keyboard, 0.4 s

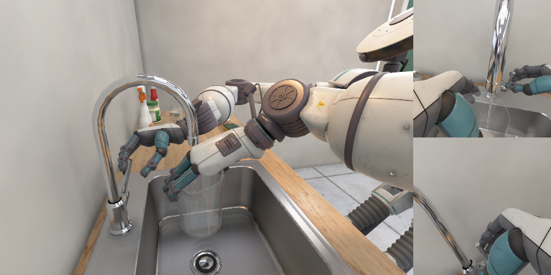R -189 267 485, -25 49 -84, -97 -12 22, 34, tips 22 32 153, 30 87 155, 6 87 155. L -28 270 429, -32 83 46, 82 0 57, 119, tips 21 13 152, 29 -132 152, 5 -125 155. Camera 393, -1 36 93, 100 3 0

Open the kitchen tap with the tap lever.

R> d10 f8 w7 k1 j3 x6 index 0 -2 0 middle 0 -2 -1 L> x13
